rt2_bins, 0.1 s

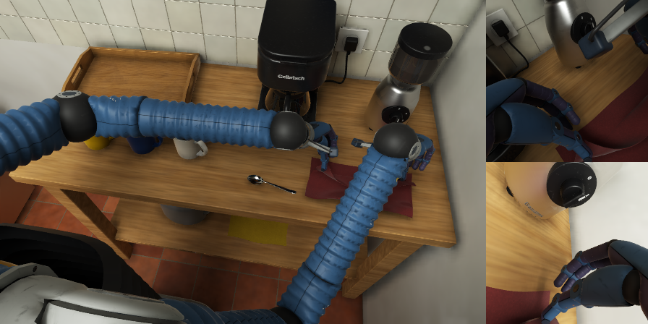R 572 -726 889, -9 -30 -95, 83 -55 10, 30, tips 15 19 145, 23 64 142, 6 64 143, -11 65 137. L 565 -510 896, -10 -36 -93, -96 29 -1, 30, tips 15 -19 144, 23 -64 142, 6 -64 142, -10 -65 137. Camera 29 -385 1667, 53 11 -84, 17 -99 -2

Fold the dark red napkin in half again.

0 129 130 135 128 121 128 188 128 128 128 128 128 128 128 128 128 128 128 128 128 127 137 128 122 126 189 128 128 128 128 128 128 128 128 128 128 128 128
